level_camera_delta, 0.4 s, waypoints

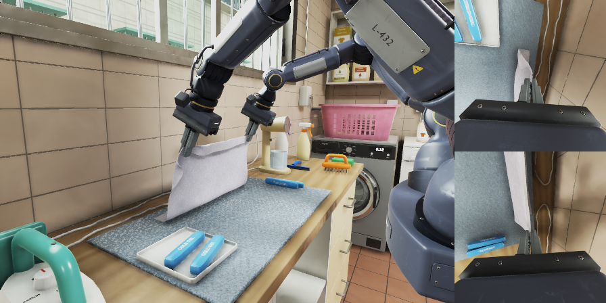R 77 119 995, -35 91 21, -78 -41 47, 3. L -106 119 694, -35 91 21, -78 -41 47, 3. Base. Camera 305, 0 17 99, 100 -1 0

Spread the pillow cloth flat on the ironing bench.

R548555472491500485501 L547555473491500484498 B500500500
